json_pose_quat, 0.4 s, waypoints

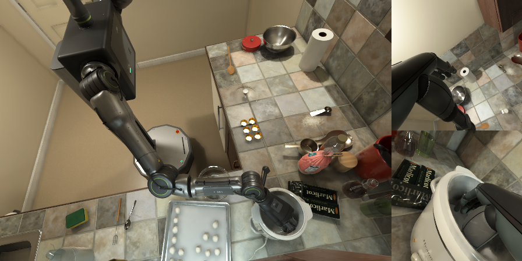R 666 -768 86, 9 -9 -99, 69 -71 13, 72, tips 18 10 148, 25 98 149, 5 103 149, -15 103 145, -33 106 130. L 710 -24 803, 0 0 -100, -100 0 0, 114, tips 18 13 147, 25 -124 148, 5 -124 149, -15 -125 145, -33 -123 122. Camera 421 -823 992, -3 50 -86, 98 -16 -13
{"right": {"position": [0.666, -0.768, 0.086], "rotation": [0.059, 0.924, 0.376, 0.023], "gripper": 0.072, "thumb": [0.018, 0.010, 0.148], "index": [0.025, 0.098, 0.149], "middle": [0.005, 0.103, 0.149], "ring": [-0.015, 0.103, 0.145], "little": [-0.033, 0.106, 0.130]}, "left": {"position": [0.710, -0.024, 0.803], "rotation": [0.000, -0.707, 0.707, 0.002], "gripper": 0.114, "thumb": [0.018, 0.013, 0.147], "index": [0.025, -0.124, 0.148], "middle": [0.005, -0.124, 0.149], "ring": [-0.015, -0.125, 0.145], "little": [-0.033, -0.123, 0.122]}}

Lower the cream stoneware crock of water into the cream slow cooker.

{"right": {"position": [0.665, -0.767, 0.083], "rotation": [0.057, 0.924, 0.376, 0.024], "gripper": 0.051, "thumb": [0.018, 0.028, 0.146], "index": [0.025, 0.084, 0.148], "middle": [0.005, 0.093, 0.149], "ring": [-0.015, 0.092, 0.145], "little": [-0.033, 0.093, 0.130]}}
